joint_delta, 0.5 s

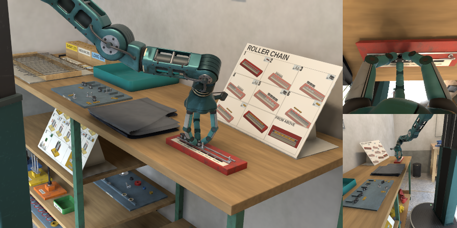R joints 73 43 43 38 -98 72, 291 -450 42, 0 0 -100, -81 -59 0, 15, tips 0 -16 152, 13 8 153, -14 8 153. Torso joints 762. Base. Camera -835 -966 551, 83 45 -33, 49 -87 3

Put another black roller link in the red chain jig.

R497509477499513494485t500501500i498500500m505496497 B500500500
